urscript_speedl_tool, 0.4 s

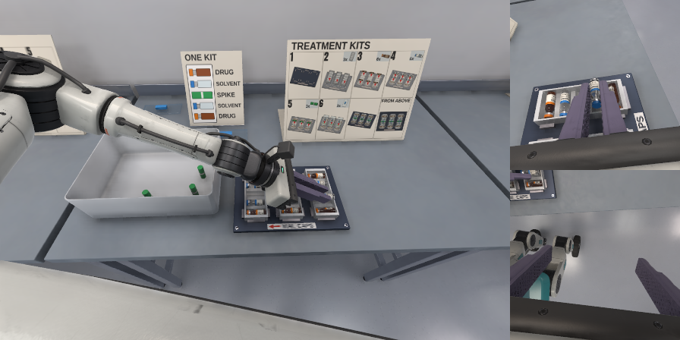R 362 164 84, 0 100 0, 98 0 -17, 128. L 169 428 256, 83 55 3, 3 1 -100, 15. Base. Head 10 52. Camera 486, 0 79 61, 100 0 0

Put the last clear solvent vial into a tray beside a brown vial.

speedl(in_tool([0.000, 0.000, 0.000, 0.00, 0.00, 0.00]), a=5) # right
rq_move(0) # right
speedl(in_tool([-0.013, 0.000, 0.012, 0.00, 0.00, 0.00]), a=5) # left
rq_move(236) # left
set_base([0.000, 0.000, 0.000])
set_head([0.00, 0.00])
